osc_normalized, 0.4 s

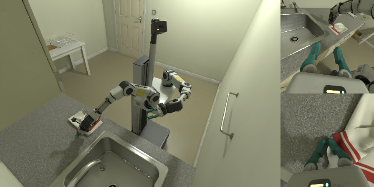R -256 -705 926, -49 -33 -81, -56 83 0, 1. L 156 -417 1113, -72 -60 -35, -65 76 4, 36. Camera 415 -995 1837, -38 66 -65, 85 52 3

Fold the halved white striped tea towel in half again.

[0.040, 0.052, 0.152, -0.046, -0.060, -0.193, 1.00, 0.000, 0.000, 0.000, 0.000, 0.000, 0.000, 0.01]
